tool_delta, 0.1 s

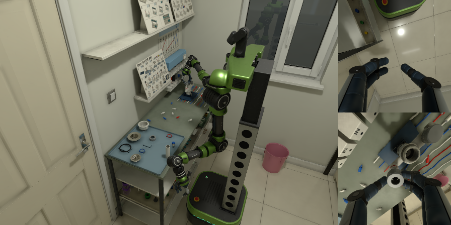R 176 1007 2042, 6 100 -3, 92 -5 40, 27, tips 0 -22 145, 12 22 146, -12 21 146. L 81 1216 896, 0 100 0, 68 0 -73, 26, tips 0 22 146, 12 -21 146, -12 -21 146. Base. Camera 1980, 0 56 83, 100 0 0

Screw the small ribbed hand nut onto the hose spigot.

R500500507500500500485t500515495i500489497m500486495 L500500500500500500499i500500500m500500500 B500500500
